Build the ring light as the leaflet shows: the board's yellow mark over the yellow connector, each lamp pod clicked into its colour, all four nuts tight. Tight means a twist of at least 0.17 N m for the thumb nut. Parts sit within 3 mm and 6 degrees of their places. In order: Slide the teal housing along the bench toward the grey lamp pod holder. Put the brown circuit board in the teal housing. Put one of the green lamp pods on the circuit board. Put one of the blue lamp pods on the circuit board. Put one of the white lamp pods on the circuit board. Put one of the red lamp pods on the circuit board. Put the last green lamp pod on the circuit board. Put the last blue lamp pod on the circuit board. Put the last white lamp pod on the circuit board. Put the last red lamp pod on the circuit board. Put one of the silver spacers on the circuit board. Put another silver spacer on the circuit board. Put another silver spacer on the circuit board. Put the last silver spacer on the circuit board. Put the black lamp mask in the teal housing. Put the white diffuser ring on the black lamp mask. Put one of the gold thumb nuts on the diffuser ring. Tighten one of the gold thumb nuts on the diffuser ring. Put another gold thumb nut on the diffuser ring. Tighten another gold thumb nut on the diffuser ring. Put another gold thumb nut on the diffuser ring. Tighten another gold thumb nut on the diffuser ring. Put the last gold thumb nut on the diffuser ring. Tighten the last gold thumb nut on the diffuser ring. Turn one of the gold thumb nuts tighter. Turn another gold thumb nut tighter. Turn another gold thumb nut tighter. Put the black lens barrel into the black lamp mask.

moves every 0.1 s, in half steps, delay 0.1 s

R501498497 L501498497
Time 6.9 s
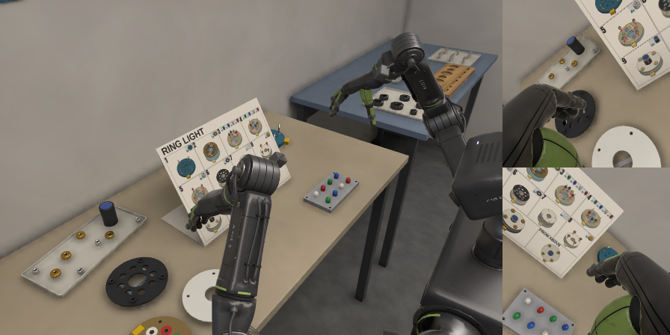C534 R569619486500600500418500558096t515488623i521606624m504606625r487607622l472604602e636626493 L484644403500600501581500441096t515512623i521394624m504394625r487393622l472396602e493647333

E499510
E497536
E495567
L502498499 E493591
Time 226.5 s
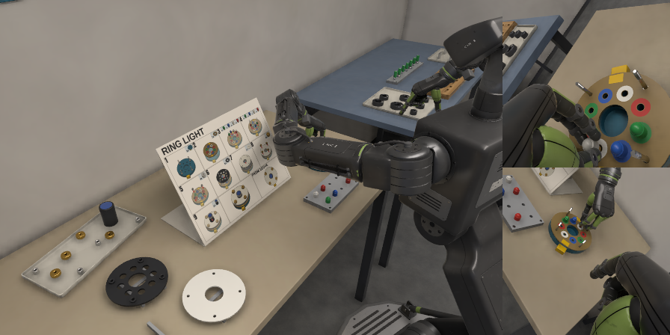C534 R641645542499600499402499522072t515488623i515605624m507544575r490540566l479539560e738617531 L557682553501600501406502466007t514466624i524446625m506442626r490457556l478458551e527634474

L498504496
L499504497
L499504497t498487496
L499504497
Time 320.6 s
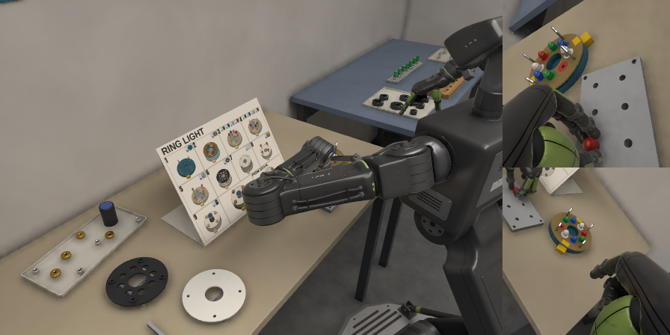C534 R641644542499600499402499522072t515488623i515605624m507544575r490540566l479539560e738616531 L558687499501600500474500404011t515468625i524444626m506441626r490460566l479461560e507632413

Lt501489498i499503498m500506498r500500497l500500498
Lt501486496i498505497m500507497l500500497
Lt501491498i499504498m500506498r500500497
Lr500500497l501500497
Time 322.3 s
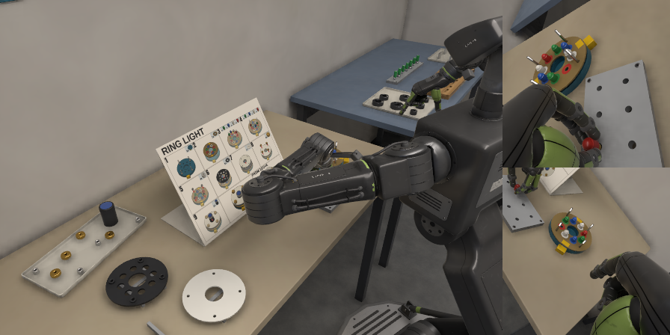C534 R641644542499600499402499522072t515488623i515605624m507544575r490540566l479539560e738616531 L558684499501600500474500404008t515466625i524445625m506442626r490458556l478459551e507631413

L500462500
L502452504500498500500e496476509
L506456523500490500500
L511468545500484500500
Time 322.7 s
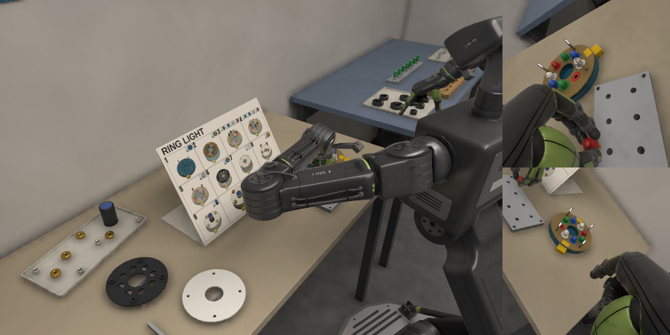C534 R641644542499600499402499522072t515488623i515605624m507544575r490540566l479539560e738616531 L558676499501600500474500403008t515466625i524445625m506442626r490457556l478458550e506627414

L517482566500478500500
L521490578500474500500
L523494579502474501500
L520494577502474501500
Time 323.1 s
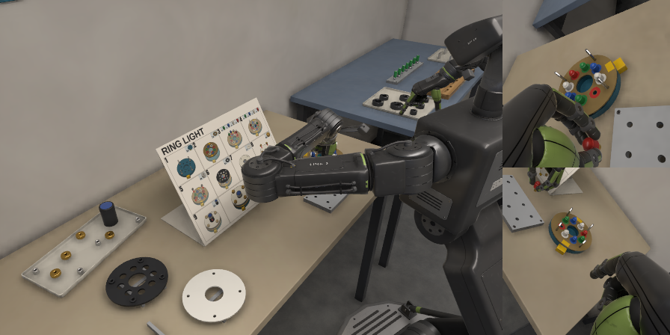C534 R641645542499600499402499522072t515488623i515605624m507544575r490540566l479539560e738616531 L561671513501600500490500401008t515466625i524445625m506442626r490457556l478458550e507628431

L518496576502474501500
L517500573502474501500
L515502562502476501500e528500571
L512506548502482501500
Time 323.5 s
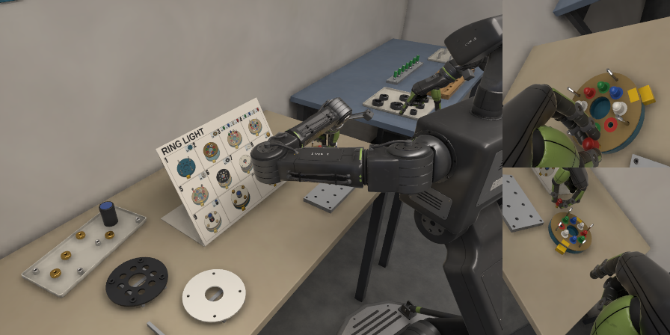C534 R641645542499600499402499522072t515488623i515605624m507544575r490540566l479539560e738616531 L566671530501600500510500400008t515466625i524445625m506442626r490457556l478458550e513631451

L508514529502490501500
L505524515500496500500
L501530503500498500500
L499530497
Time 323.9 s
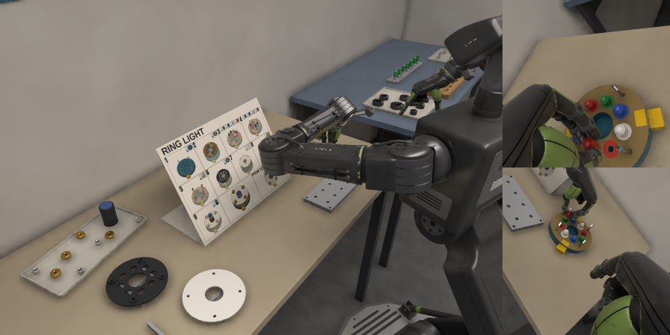C534 R641645542499600499402499522072t515488623i515605624m507544575r490540566l479539560e738616531 L568675539501600500519500402008t515466625i524445625m506442626r490457556l478458550e517632460

L499524497
L499518497
Lt500488496i499503499m500508496
hold
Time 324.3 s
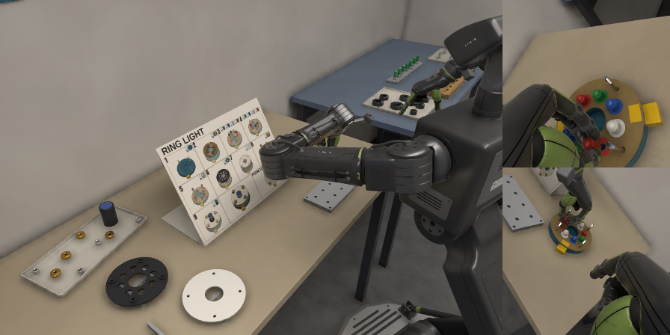C534 R641645542499600499402499522072t515488623i515605624m507544575r490540566l479539560e738616531 L568680539501600500519500402008t515466625i524445625m506442626r490457556l478458550e517635459

L499498497
hold
hold
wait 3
L501498498499500502500
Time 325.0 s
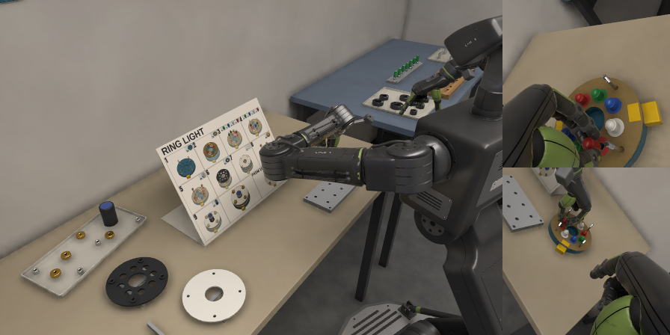C534 R641645542499600499402499522072t515488623i515605624m507544575r490540566l479539560e738616531 L568681539501600500519500402008t515466624i523444625m507442626r490457556l478458550e517636459

L502500501498500503500
L502502501498500503500
L500502500500500504500
L500502500500500504500
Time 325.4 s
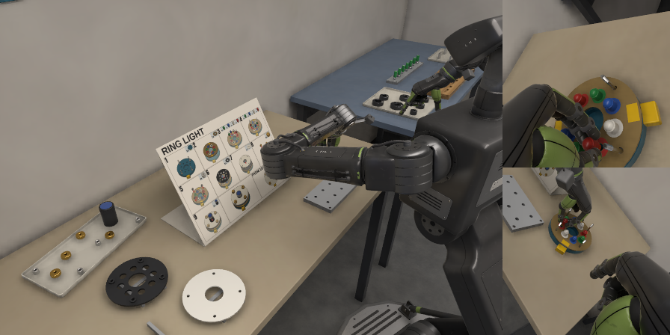C534 R641645542499600499402499522072t515488623i515605624m507544575r490540566l479539560e738616531 L568681539498600499519499402008t515466624i523444625m507442626r490457556l478458550e518635461

L500502500
L499504497
L499506497
L499506497
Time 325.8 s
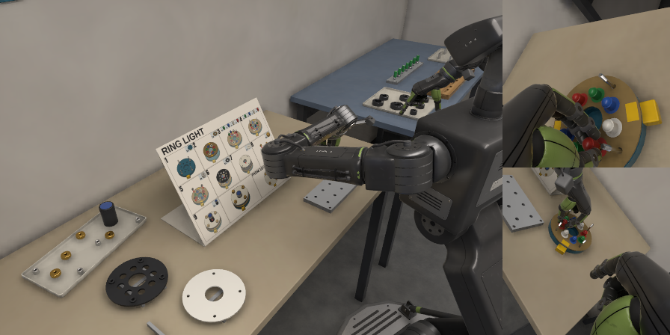C534 R641645542499600499402499522072t515488623i515605624m507544575r490540566l479539560e738616531 L568683539497600498519499402008t515466624i523444625m507442626r490457556l478458550e519636461

L499506497
L499506497
L499506497
L499506497
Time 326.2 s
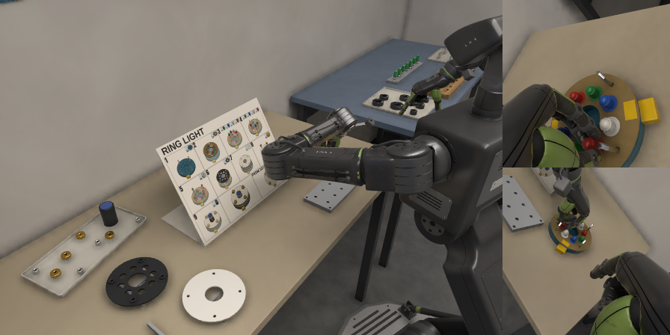C534 R641645542499600499402499522072t515488623i515605624m507544575r490540566l479539560e738616531 L568684539497600499519499402008t515466624i523444625m507442625r490457556l478458550e519637461

L499506497
L498508499
hold
hold
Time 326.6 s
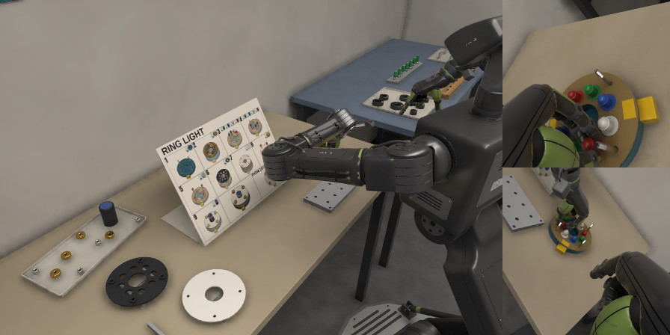C534 R641645542499600499402499522072t515488623i515605624m507544575r490540566l479539560e738616531 L568685539497600499519499402008t515466624i523445625m507443625r490457556l478458550e519637461

L499498497
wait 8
Lt499488496i500502499
Lt500494498i500501499m499504498
Lt500501500i500499500m500499500
Lt500503500i500498500m500498500
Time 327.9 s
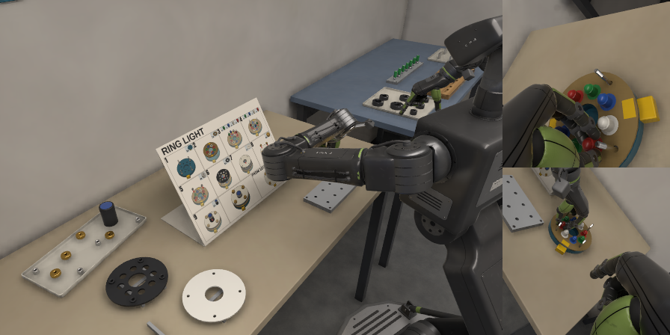C534 R641645542499600499402499522072t515488623i515605624m507544575r490540566l479539560e738616531 L568685539497600499519499402009t515467624i524444625m506442625r490457556l478458550e519637461

Lt500504500i500496500m501496500
Lt500508500i501489500m500491500r500502502l500501502
Li500490501r500501504l500501503
Lt500503500r500502507l501502506
Li499497500m500499500l501501503
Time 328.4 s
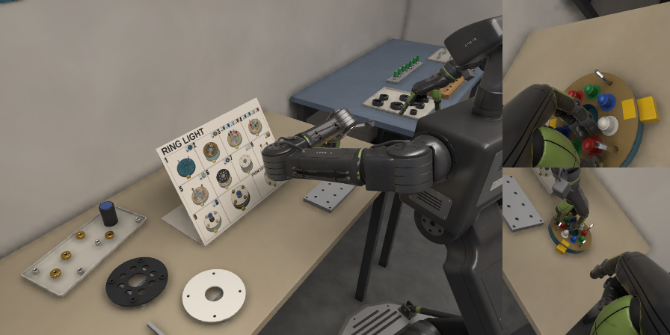C534 R641645542499600499402499522072t515488623i515605624m507544575r490540566l479539560e738616531 L568685539497600499519499402025t515474624i524435625m507434625r490458558l478459552e519637461

Lt500499500i500497500r500500504
Lr500500502l500500502
L498494499i500499500r500500502
L500484500
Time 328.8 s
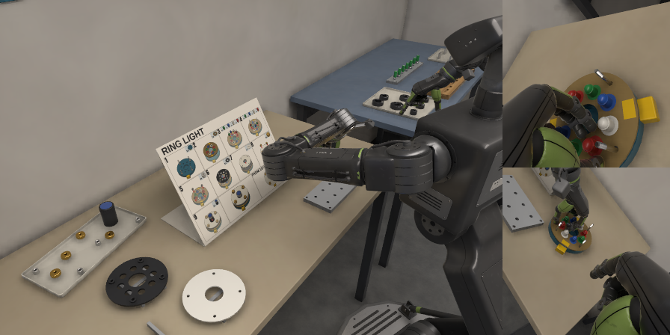C534 R641645542499600499402499522072t515488623i515605624m507544575r490540566l479539560e738616531 L568685539497600499519499402027t515474624i524433625m507432625r490459564l479460556e519637461

L501472498r500500501l500500502
L500460496i500501500r500501501
L497450493
L493448488
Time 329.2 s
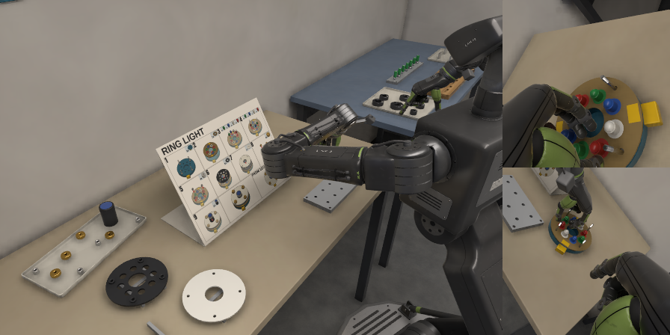C534 R641645542499600499402499522072t515488623i515605624m507544575r490540566l479539560e738616531 L568680540497600499519499402027t515474624i523432625m507433625r490459565l478460559e519635462

L482452476l501501501
L467456459
L459460445499500497500
L453462436500498496500e466476428
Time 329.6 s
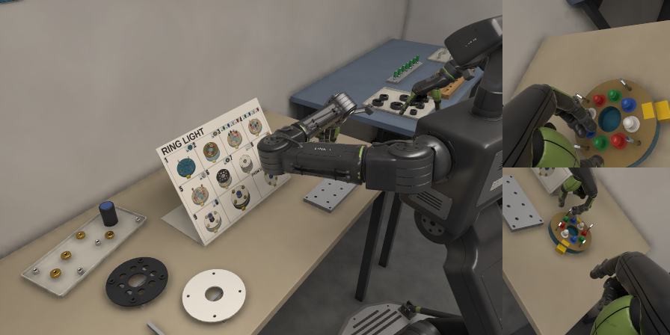C534 R641645543498600499402499522072t515488623i515605624m507544575r490540566l479539560e738616531 L564670535497600499520499402027t515474624i523433625m507433625r490460566l479461560e515630457

L452462434502498497500
L456460436
L461464442501500498500
L467470452
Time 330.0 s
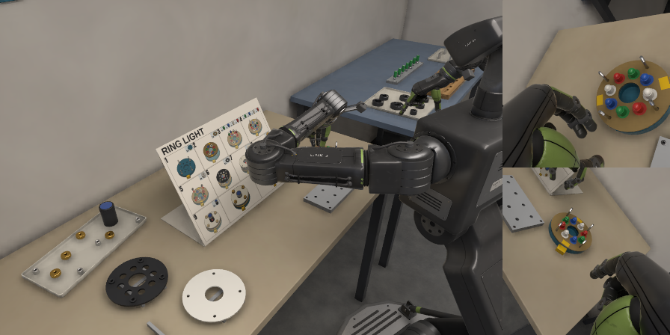C534 R641644542499600499402499522072t515488623i515605624m507544575r490540566l479539560e738616531 L554661521499600500520500402027t515474624i523433625m507433625r490460566l479461560e508625440

L474478467499500497500
L482484479
L490492489
L498496496
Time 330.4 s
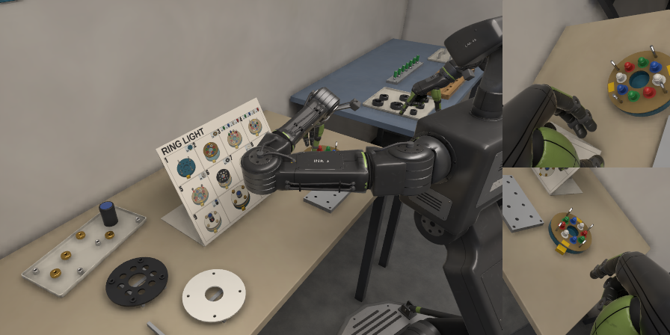C534 R641644542499600499402499522072t515488623i515605624m507544575r490540566l479539560e738616531 L548656513501600500521500402027t515474624i523433625m507433625r490460566l479461560e506623429

hold
hold
hold
B500501500
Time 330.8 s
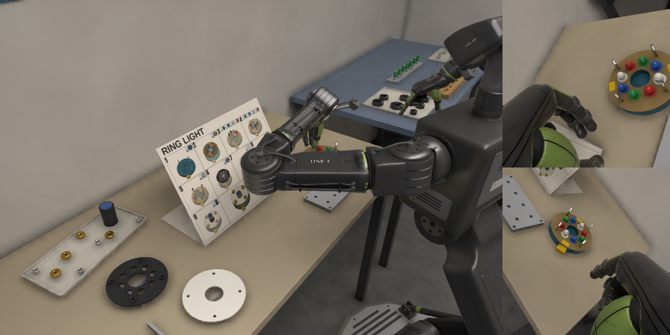C534 R641645542499600499402499522072t515488623i515605624m507544575r490540566l479539560e738616531 L548656513500600500520500402027t515474624i523433625m507433625r490460566l479461560e506623429

B501506503
B503513507
B504522510
B506531514
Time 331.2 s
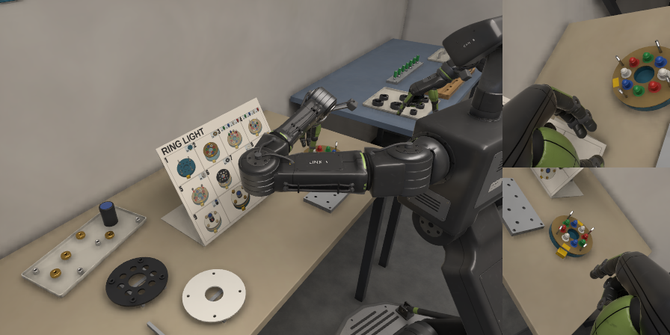C534 R636645541498600499402498520072t515488623i515605624m507544575r490540566l479539560e735616531 L544656511500600500522500402027t515474624i523433625m507433625r490460566l479461560e503623427

B507538518
B508545521
B509551524
B510556526
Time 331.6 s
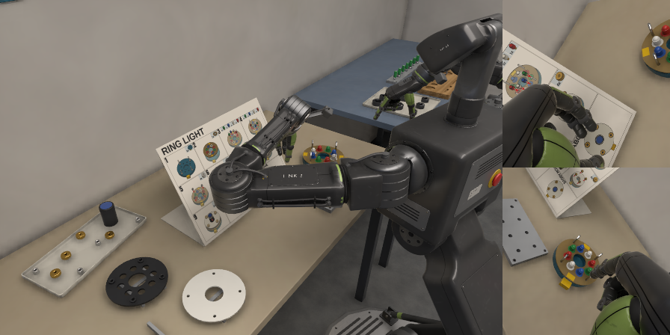C534 R613644534499600499401499515072t515488623i515605624m507544575r490540566l479539560e714616530 L523656498500600500527500404027t515474624i523433625m507433625r490460566l479461560e489623413

B510560528
B511563530
B511565531
B511566531
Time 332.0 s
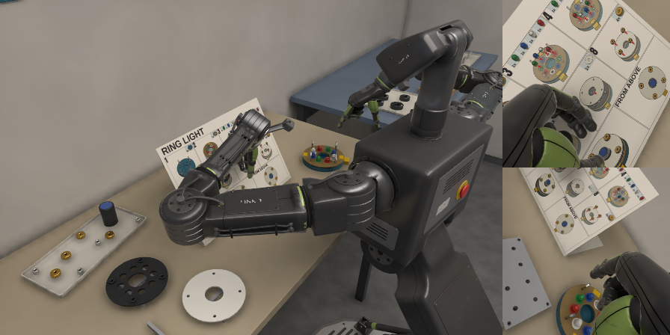C534 R575645518499600499400499505072t515488623i515605624m507544575r490540566l479539560e673616524 L489656474500600500537500407027t515474624i523433625m507433625r490460566l479461560e462623383

B511566531
B511565531
B511563530
B510559528
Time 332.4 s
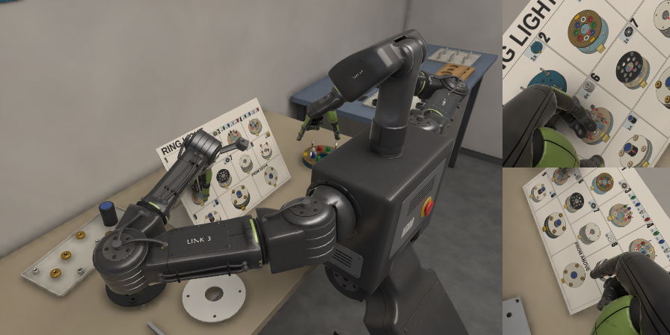C534 R546644503499600499400499496072t515488623i515605624m507544575r490540566l479539560e647616518 L463656451500600500545500410027t515474624i523433625m507433625r490460566l479461560e447623362

B510554525
B509549523
B507542520
B506535517
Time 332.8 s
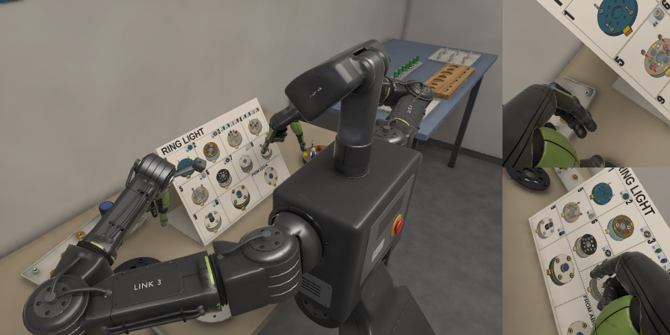C534 R519644486499600499401499489072t515488623i515605624m507544575r490540566l479539560e618616508 L441656428501600501551500414027t515474624i523433625m507433625r490460566l479461560e431623338

B505528513
B504520509
B502511505
hold
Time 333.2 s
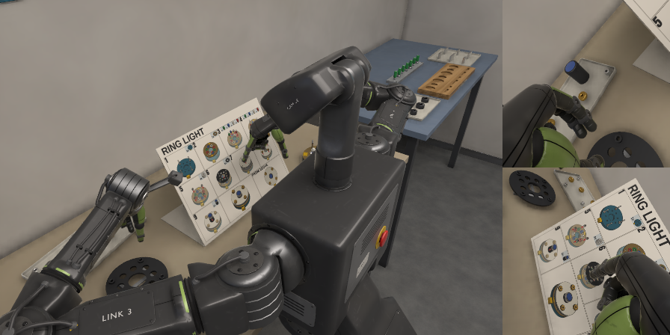C534 R507644477499600499401499485072t515488623i515605624m507544575r490540566l479539560e604616502 L431656416501600501554500416027t515474624i523433625m507433625r490460566l479461560e423623324

hold
hold
hold
hold
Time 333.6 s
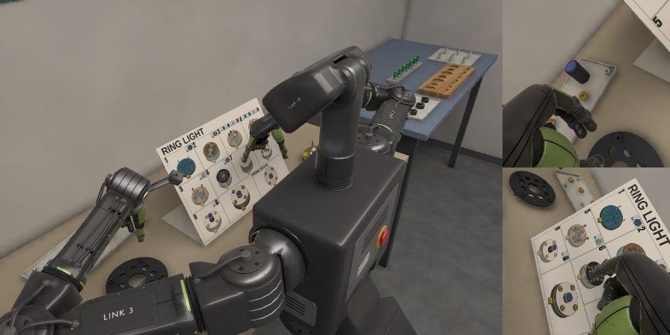C534 R508645478499600499401499485072t515488623i515605624m507544575r490540566l479539560e603616502 L432656417500600500554500416027t515474624i523433625m507433625r490460566l479461560e423623323

hold
hold
hold
hold
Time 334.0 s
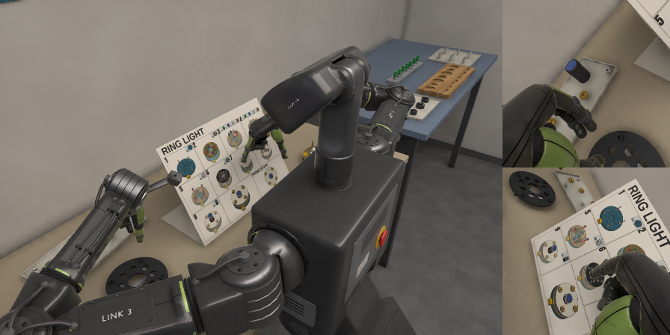C534 R508644477499600499401499485072t515488623i515605624m507544575r490540566l479539560e603616502 L431656417500600500554500416027t515474624i523433625m507433625r490460566l479461560e423623323

hold
hold
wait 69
L496500501t500501500i500499500m500499500
L488504507
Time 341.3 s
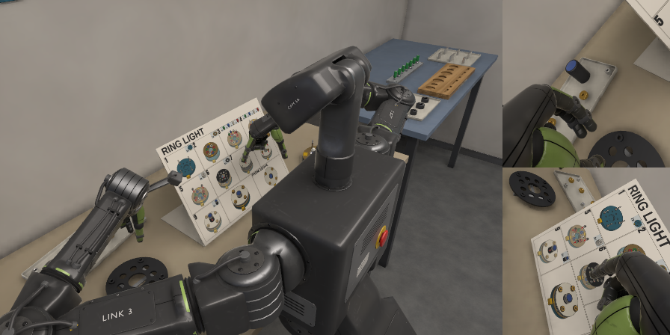C534 R508645477499600499401499485072t515488623i515605624m507544575r490540566l479539560e603616502 L431656417500600500554500416027t515474624i523433625m507433625r490460566l479461560e423623323

L475508516500498500500
L463512524500496500500
L452516533500496500500
L441520538501496502500
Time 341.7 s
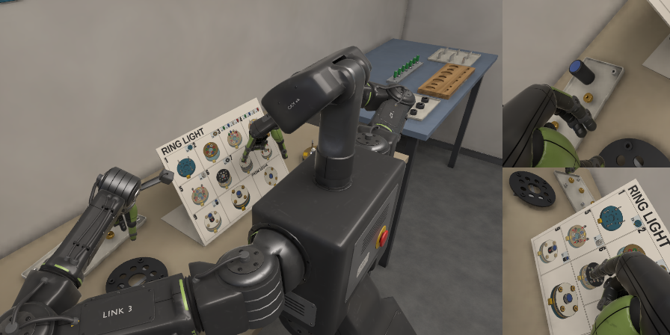C534 R508644477499600499401499485072t515488623i515605624m507544575r490540566l479539560e603616502 L425659421501600500556500417029t515475624i523432625m507432625r490460566l479461560e422624326

L436522542501496502500
L433522541501494502500
L433524541501494502500
L435526540503494500500e497506540
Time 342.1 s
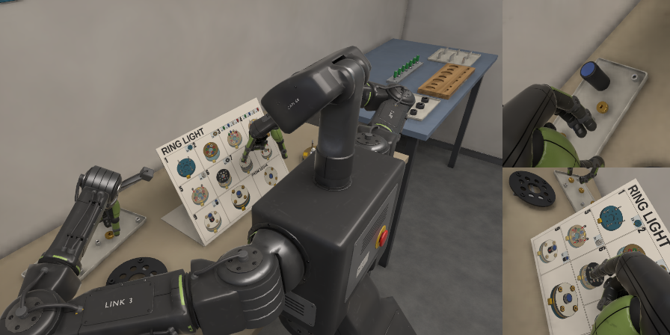C534 R508645477499600499401499485072t515488623i515605624m507544575r490540566l479539560e603616502 L410664431500600500559500419029t515475624i523432625m507432625r490460566l479461560e421627334

L437526539
L443524537501496502500
L455526530501496502500
L465528523501496502500
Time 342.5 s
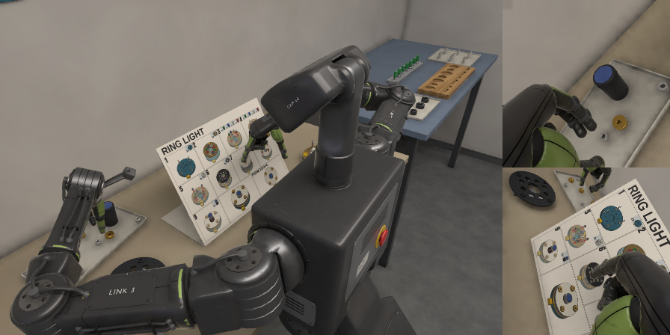C534 R508645477499600499401499485072t515488623i515605624m507544575r490540566l479539560e603616502 L397670440501600500561500421029t515475624i523432625m507432625r490460566l479461560e421629343

L475530516
L482532513
L487534509
L489534508
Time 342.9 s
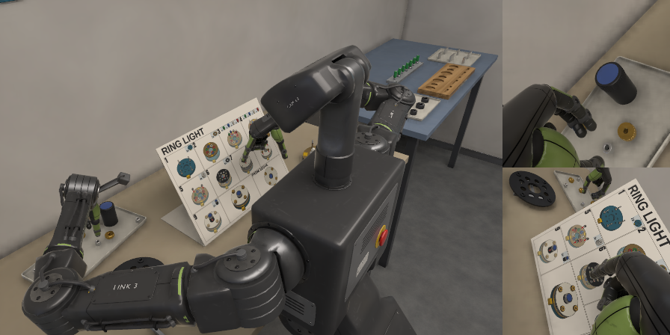C534 R508645477499600499401499485072t515488623i515605624m507544575r490540566l479539560e603616502 L392678444501600501562500422029t515475624i523432625m507432625r490460566l479461560e421632349

L492526503
L496516501
L499506498
hold
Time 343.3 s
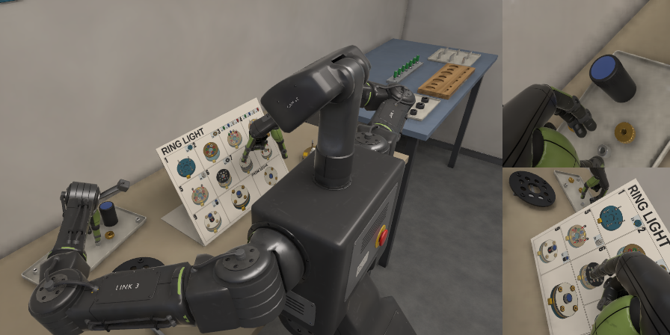C534 R508645478499600499401499485072t515488623i515605624m507544575r490540566l479539560e603616502 L390683445500600501562500422029t515475624i523432625m507432625r490460566l479461560e422635350

hold
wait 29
L500504497
L501510494
L502516493
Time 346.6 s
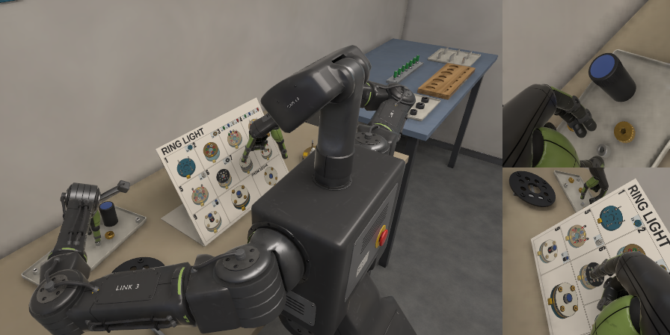C534 R508645478499600499401499485072t515488623i515605624m507544575r490540566l479539560e603616502 L390684445500600501562500422029t515475624i523432625m507432625r490460566l479461560e422635350

L502520493
L502520496
L502516496
L502512499
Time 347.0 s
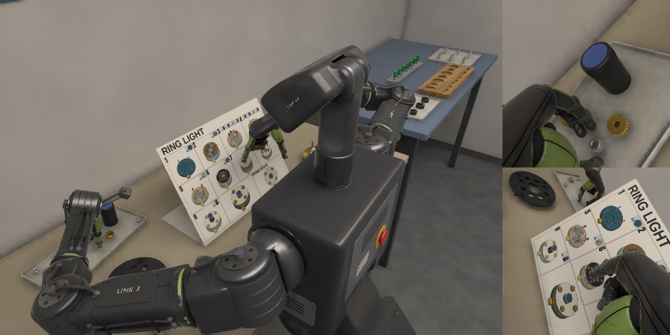C534 R508645477499600499401499485072t515488623i515605624m507544575r490540566l479539560e603616502 L390688444500600501562500422029t515475624i523432625m507432625r490460566l479461560e423638350

L502508499
L502504499
hold
Lt501499500
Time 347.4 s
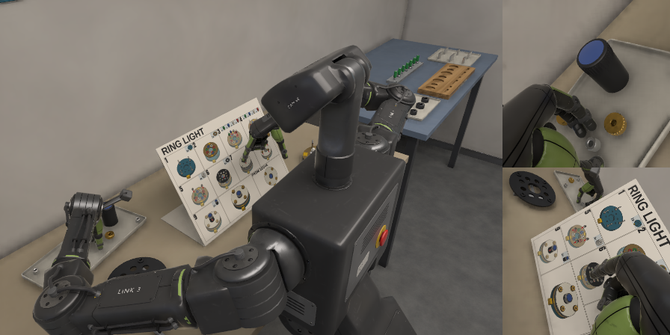C534 R508644477499600499401499485072t515488623i515605624m507544575r490540566l479539560e603616502 L390690444500600501563501422029t514475624i523432625m507432625r490460566l479461560e423639350

hold
Lt501495500i500504500m500505500
hold
Lt501494500i500504500m500505500
Lt501494500i500504500m500506500
Lt501493500i500504500m500505500
